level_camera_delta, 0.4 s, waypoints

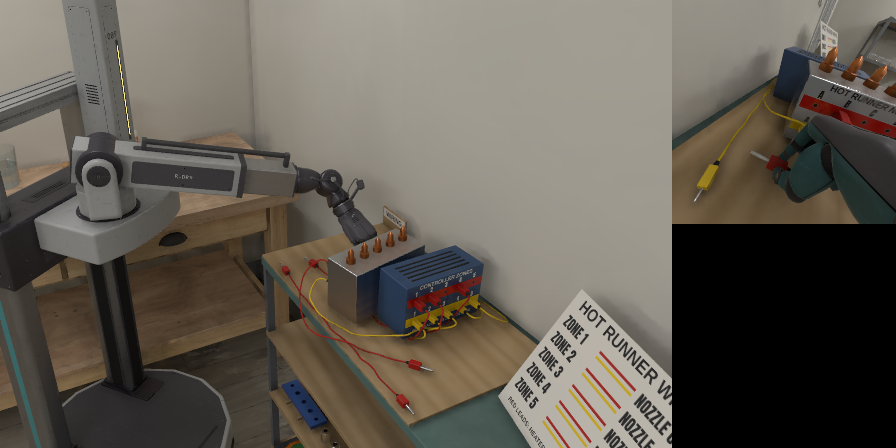R 115 984 1638, 29 94 17, 51 0 -86, 0, tips 15 39 121, 16 63 122, 7 32 70, -8 29 64, -17 31 56. Base. Camera 1884, 1 48 88, 100 -1 0

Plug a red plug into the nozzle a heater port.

R504493494502533496500t507539474i509457477m500500500r500500499l500500501 B500500500
